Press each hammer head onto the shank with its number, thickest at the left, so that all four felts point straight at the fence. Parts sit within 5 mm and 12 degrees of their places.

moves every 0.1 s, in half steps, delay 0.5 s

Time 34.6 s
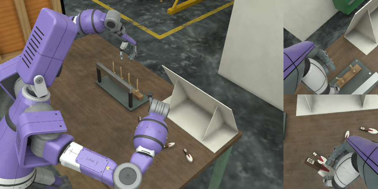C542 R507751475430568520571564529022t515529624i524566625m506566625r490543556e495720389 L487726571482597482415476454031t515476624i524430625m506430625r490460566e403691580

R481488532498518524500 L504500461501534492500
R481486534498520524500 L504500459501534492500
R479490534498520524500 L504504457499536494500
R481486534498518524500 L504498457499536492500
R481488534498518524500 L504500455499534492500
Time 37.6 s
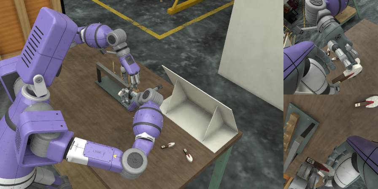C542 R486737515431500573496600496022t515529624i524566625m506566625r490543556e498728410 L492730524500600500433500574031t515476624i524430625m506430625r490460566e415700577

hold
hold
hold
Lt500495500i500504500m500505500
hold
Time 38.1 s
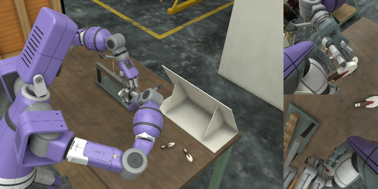C542 R486737515431500573496600496022t515529624i523566625m506566625r490543556e498728410 L491735523500600500433500574031t515476624i524430625m506430625r490460566e414702578

Li500504500
Lt500496500i500504500m500505500
Li500504500m500505500
Lt500497500i500505500
Lt500497500i500505500m500505500
Lt500497500i500505500m500505500
Lt500496500i500505500m500505500
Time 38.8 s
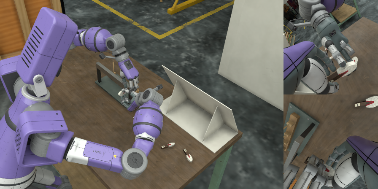C542 R486737515431500573496600496022t515529624i523566625m506566625r490543556e498728410 L491735523500600500433500574023t515472624i524434625m506435625r490460566e414702578

Lt499496500i500505500m500505500
Lt499496500i500505500m501500500
Lt500495498i499503499m500503498
Lt502483493i498508496m500508495r500500498
Lt503473488i497513494m499514493r500500497
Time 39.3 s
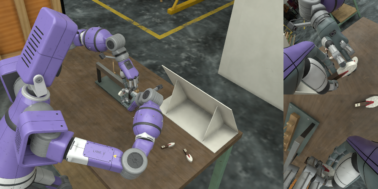C542 R486737515431500573496600496022t515529624i523567625m506566625r490543556e498728410 L491735523500600500433500574011t516467624i524440625m506442625r490460566e414702578

Lt504471487i497514494m499514493
Li497514494m498515493r500500497
Lr500500497
hold
Li497514494r500500497
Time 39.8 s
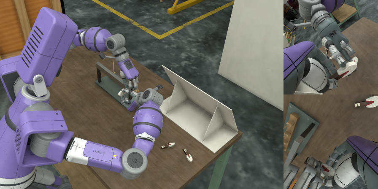C542 R486737515431500573496600496022t515529624i523566625m506566625r490543556e498728410 L491735523500600500433500574006t515465624i524443626m506444625r490460566e414702578

Rt500507498i500496499m500497499
Rt499500500i500499500m500499500
Rt500499500i500501500m500501500 Lt503472487m502513493r500499498
Rt500499500i500502500m500502500
Rt500498500i500503500m500503500
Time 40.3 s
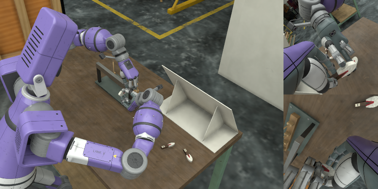C542 R486737515431500573496600496022t515529624i523566625m506566625r490543556e498728410 L491735523500600500433500574004t515464624i524444625m503445625r490460561e414702578

Rt500498500i500503500m500503500 Lr500499498
Rt500490500i500508500m500508500r500499504
Rt500486500i500511500m500512500r500498506
Rr500498508
hold
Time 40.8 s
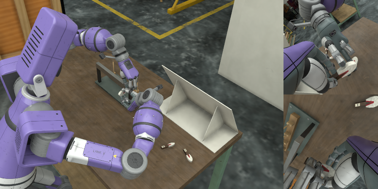C542 R486737515431500573496600496026t515527624i523568625m506568625r490543556e498728410 L491735523500600500433500574004t515464624i524444625m506445625r490459557e414702578

Rr500500504
hold
Rr500500502
hold
R505500491
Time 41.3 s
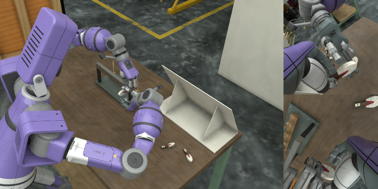C542 R486737515431500573496600496052t515514624i523580626m506581625r490540563e498728410 L491735523500600500433500574004t515464624i524444625m506445625r490458556e414702578

R516500474
R524500460
R530500451
R526502455498500498500 L501500512
R521502464497498494500 L501500534
R516504474495496490500 L503500558500502500500e483500510
R514504479493494487500e505488493 L505502578498502500500
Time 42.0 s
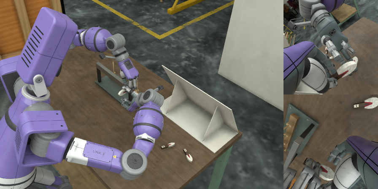C542 R487737513431500573496600496054t515512624i523581625m506581625r490540566e498728409 L491735523500600500433500574004t515464624i524444625m506445625r490458556e414702578

R512508481492492483500 L504502588498502500500
R512502483494490478500 L504498588
R511518485490490479500 L502510584500502500500
R511512487490488475500 L504506582
R507514487487488473500 L501506576500502500500
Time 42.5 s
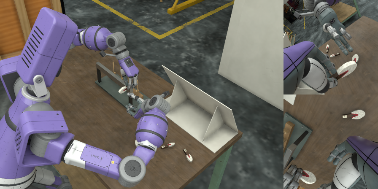C542 R493737502431504572500600494054t515512624i523581625m506581625r490540566e497727401 L492735529500600500433500574004t515464624i524444625m506445625r490458556e412703579

R507514489487486471500 L499508572500502500500
R507516489487486469500 L499510570500502500500
R505516491487486469500 L498510566500502500500
R505518491487486467500 L496512563498502500500
R503520494487486467500 L494518561
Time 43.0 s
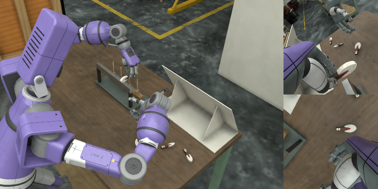C542 R496741498427522565519597488054t515512624i523581625m506582625r490540566e498723401 L493736551501600499435502576004t515464624i524444625m506445625r490458556e408704580

R503520494487486467500 L493526555500502498500
R503520494485484467500 L496538545e502508500
R503520494485484465500 L495540533500502500500
R503520494487486465500 L496534522
R503522494487486467500 L497522512
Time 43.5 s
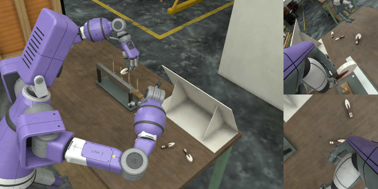C542 R498746495430548552546587481054t515512624i523581625m506582625r490540566e500719403 L492739569501600497436503577004t515464624i524444625m506445625r490458556e408707580

R505522491487486469500
R503522492487486471500 Lt504473488m499514492r500499500
R503524492487488471500
R503526492487488471500
R503528494489488473500
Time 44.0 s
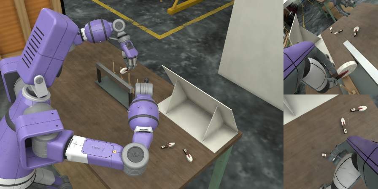C542 R499752492442573537572567480054t515512624i523581625m506582625r490540566e501716406 L490747579501600496437504578004t515464624i524444625m506445625r490458556e409709580

R501528494490488475500e503496508
R503532492490488475500
R503532492490490475500
R503534494490490475500
R501536494490490475500
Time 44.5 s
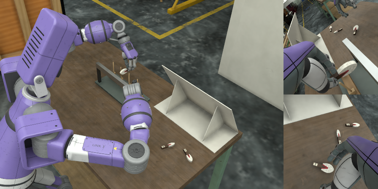C542 R501759490461589522589543483054t515512624i523581625m506582625r490540566e501715409 L490748580501600497437503578004t516464624i524444625m508445625r490457556e409710580

R501536494490488475500
R501534492490490477500
R501532494492492481500
R502526496493492485500
R500518498495494488500
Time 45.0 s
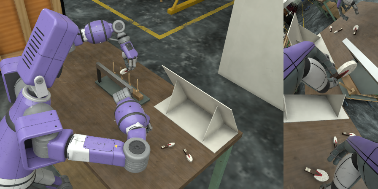C542 R503767487480597510597521490054t515512624i523581625m506582625r490540566e501715411 L490748580502600497437503578004t516464624i524444625m508445625r490457556e409710580

R500510498497496492500
hold
hold
hold
L500504502
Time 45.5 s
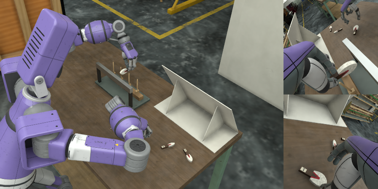C542 R504775486498600501600502497054t515512624i523581625m506582625r490540566e501719414 L490748580501600497437503578004t516464624i524444625m508445625r490457556e409710580

L502510502
L502516502500502498500
L502518500
L500516502502502498500m497515491
L500514502
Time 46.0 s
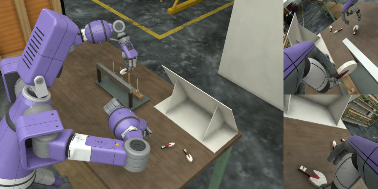C542 R504777485502600500600498499054t515512624i523581625m506582625r490540566e501719414 L490748580502600497437503578004t516464624i524444625m508445625r490457556e409710580

L500510502500502498500
L502508500
hold
hold
hold
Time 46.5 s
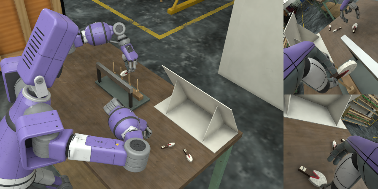C542 R504777485502600500600498499054t515512624i523581625m506582625r490540566e501719414 L491752580503600497438504579004t517464624i524444625m508445625r490457556e409712580

L498500500
L498502500
hold
L498502500
L500502500
L500504500
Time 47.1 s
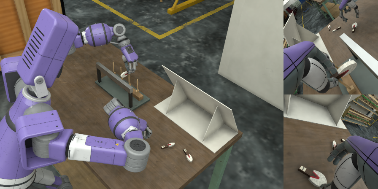C542 R504776485502600500600498499054t515512624i523581625m506582625r490540566e501719414 L491753580503600497439504579004t517464624i524444625m508446625r490457556e409713580

L500504500
L500506500
hold
hold
hold
Lt502472487i497513495m497514492
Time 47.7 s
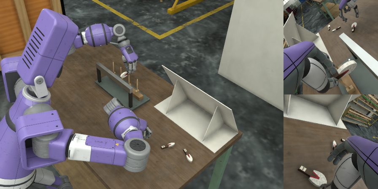C542 R504776485502600500600498499054t515512624i523581625m506582625r490540566e501719414 L491754580503600497439504579004t517464624i524444625m508446625r490457556e409713580

L500504500
L500506500
L500508500m496515491
L500510500
L500510500m498514492
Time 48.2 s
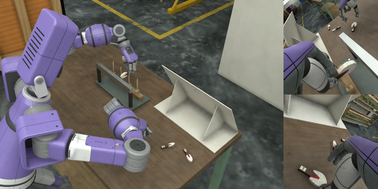C542 R504777485502600500600498499054t515512624i523581625m506582625r490540566e501719414 L491754580503600497439505579004t517464624i524444625m508446624r490457556e408713580

Lm503509496
hold
Li497514494m500511494
hold
L500508500
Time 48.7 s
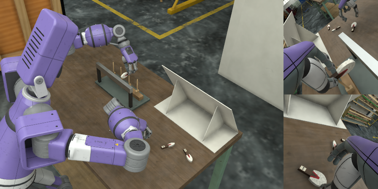C542 R504776485502600500600498499054t515512624i523581625m506582625r490540566e501719414 L491755580503600497439505579004t517464624i524444625m501447623r490457556e408713580

L500510500
L500512500t501473488m500513493
L500514500
L500516500
L500516500
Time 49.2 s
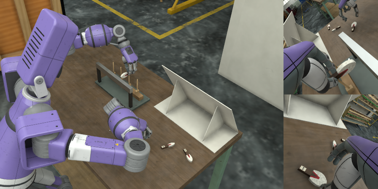C542 R504776485502600500600498499054t515512624i523581625m506582625r490540566e501720414 L491755580504600497439505579004t517464623i524444625m505445625r490457556e408713580

L500518500
hold
hold
hold
L500512500
L500514500
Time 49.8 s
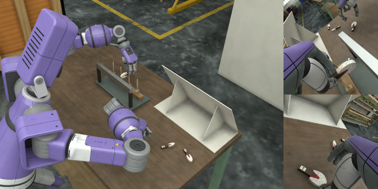C542 R504776485502600500600498499054t515512624i523581625m506582625r490540566e501719414 L491756580504600497439505579004t516464623i524444625m506445625r490457556e408714580

L500516500
hold
hold
L500512502
L500508502
L500504502e498492500
L500500500
L500498500
L500496500
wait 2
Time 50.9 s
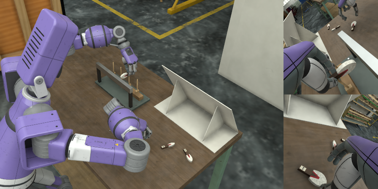C542 R504777485502600500600498499054t515512624i523581625m506582625r490540566e501720414 L491756580504600497439505579004t516464623i524444625m506445625r490457556e408714580

hold
hold
L500496500
hold
hold
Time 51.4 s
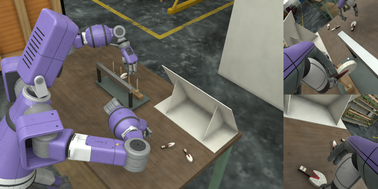C542 R504777485501600500600499499054t515512624i523581625m506582625r490540566e501719414 L491756580503600497439504579004t516464623i524444625m506445625r490457556e408713580

Rt500503500i500499500m500499500 Lt500486495i499507497m499507496
Rt500507500i500497500m500497500r500500499 Lt499500500i500501500m500501500
Rt500502500i500499500m500499500r500499500 Lt500501500i500499500m500499500
Rt500505500i500497500m500497500r500500499 L500496500t500501500i499499500m500498500
Rt500498500i501500500m501500500r500500501 Lt500501499i499498499m500498499
Lt500502500i500497500m500498500
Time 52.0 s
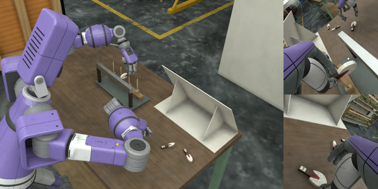C542 R504776485502600500600498499054t515512624i523581625m506582625r490540566e501719414 L491756580503600497439504579005t516464623i524444625m506445625r490457556e408713580

Ri500501500m500501500 Lt500509500i500491500m500491500r500502504
Lt499510500i500489500m500488500r500501505
Lt499507501r500501505
Li500496500m500495500r500501506
Lr500501505
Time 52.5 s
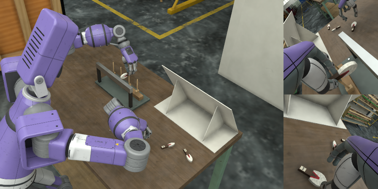C542 R504776485502600500600498499047t515517624i524578626m506579625r490540566e501719414 L491755580503600497439505579010t516467624i524441625m506442625r490457556e408713580

Lr500501504
R500506500
R500516502500502500500
R500530502 L500496500
R498540502500502500500e497516508 L500486500
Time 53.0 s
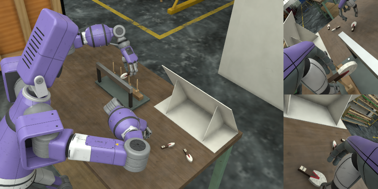C542 R504777485501600500600499499050t515515624i524579626m506580625r490540567e501719414 L491755580503600497439504579031t515476625i524430625m506430625r490459563e408713580

R498542500500502500500 L500474500
R498538500 L500464500
R498534500500502500500 L500462500
R500522500 L500464500
R500514500 L500472502
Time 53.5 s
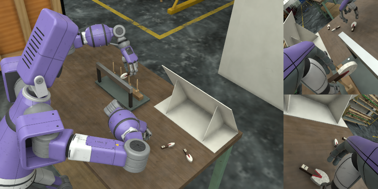C542 R504781486501600500600499498050t515515624i524579626m506580625r490540567e501721415 L491755580503600497439504579031t515476625i524430625m506430625r490460566e408713580

L500482500
L500488500
hold
hold
Rt500499501
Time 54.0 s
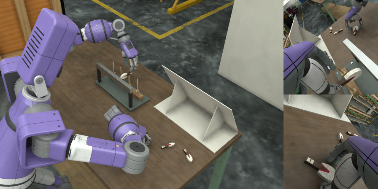C542 R504789486501600500600499496050t515515624i524579626m506580625r490540567e500726416 L491746580503600497439505579031t515476625i524430625m506430625r490460566e409709580

hold
hold
hold
L502504500
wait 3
Rt500502500i500497500m500497500
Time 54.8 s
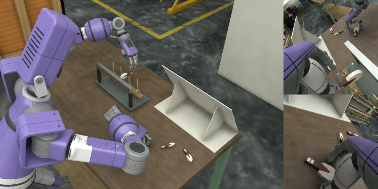C542 R504789486501600500600499497050t515515625i524579626m506580625r490540567e500726416 L491744580503600497439504579031t515476625i524430625m506430625r490460566e409708580

Rt500508500i500492500m500492500
Rt500511500i500489500m500488500
Rt501509499i500497500m500497500r500500499
Rt502520496i499492498m500493498r500500497
Rt503530490i499486496m500488495
Rt502525492r500500497
Rt502522493m500489497r500500497
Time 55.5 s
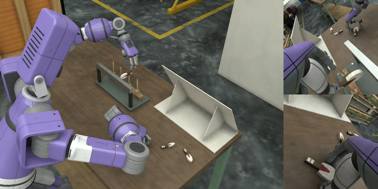C542 R504789486501600500600499497046t515515625i524576626m506577625r490540567e500726416 L491745580503600497439504579031t515476625i524430625m506430625r490460566e409708580

Rt502520494i498488497r500500497
Rt501517495i498489498m499491498r500500497
Rt501515496i498490498m499492498r500500497
Rt501513497i499491498m499493498
Rt501512497i499493498m500494498r500501497
